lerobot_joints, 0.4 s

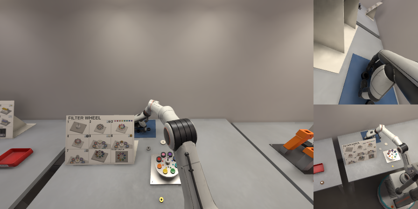R joints -14 42 67 20 66 -94, 726 294 3, 0 0 -100, 30 95 0, 21, tips 24 36 155, 24 96 156, 9 62 105, -14 57 94, -30 55 84. Torso joints 384. Base. Camera 34 155 629, 88 -2 -47, -3 -100 0
{"j1.pos": -14.0, "j2.pos": 41.7, "j3.pos": 67.4, "j4.pos": 20.2, "j5.pos": 65.9, "j6.pos": -94.3, "grip.pos": 16, "thumb_x.pos": 23.6, "thumb_y.pos": 36.5, "thumb_z.pos": 154.5, "index_x.pos": 23.8, "index_y.pos": 96.3, "index_z.pos": 156.3, "middle_x.pos": 9.3, "middle_y.pos": 61.9, "middle_z.pos": 105.1, "ring_x.pos": -13.9, "ring_y.pos": 57.1, "ring_z.pos": 93.6, "little_x.pos": -30.4, "little_y.pos": 55.4, "little_z.pos": 84.5, "t1.pos": 384.0, "forward.pos": 0.0, "left.pos": 0.0, "turn_left.pos": 0.0}

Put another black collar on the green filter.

{"j1.pos": -14.0, "j2.pos": 41.7, "j3.pos": 67.6, "j4.pos": 20.2, "j5.pos": 65.7, "j6.pos": -94.4, "grip.pos": 10, "thumb_x.pos": 24.6, "thumb_y.pos": 42.5, "thumb_z.pos": 154.5, "index_x.pos": 24.8, "index_y.pos": 91.3, "index_z.pos": 156.2, "middle_x.pos": 9.2, "middle_y.pos": 61.9, "middle_z.pos": 104.9, "ring_x.pos": -13.9, "ring_y.pos": 57.1, "ring_z.pos": 93.6, "little_x.pos": -29.5, "little_y.pos": 55.6, "little_z.pos": 84.6, "t1.pos": 383.9, "forward.pos": 0.1, "left.pos": -0.2, "turn_left.pos": 0.0}
